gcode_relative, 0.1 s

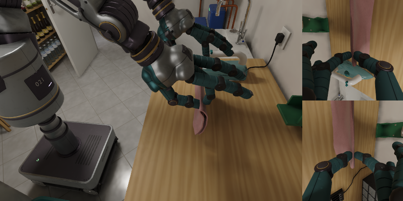R 988 -199 1090, 59 13 -80, 81 -2 59, 2, tips 0 -14 233, 37 134 227, 0 16 235, -37 134 228. L 989 26 1091, 57 -21 -79, -81 2 -59, 1, tips 0 16 229, 37 -125 232, 0 -13 232, -37 -124 232. Camera 935 -613 1489, -19 70 -69, 98 17 -9

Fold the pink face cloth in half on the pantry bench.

T1 G91 G1 X0.5 Y0.5 Z-0.4 A0.0 B0.0 C0.0 S0.0
T1 M100 (index) 0.0 -2.3 0.6
T1 M100 (ring) 0.0 -6.6 3.0
T2 G91 G1 X0.6 Y0.2 Z1.0 A0.0 B0.0 C0.0 S0.0
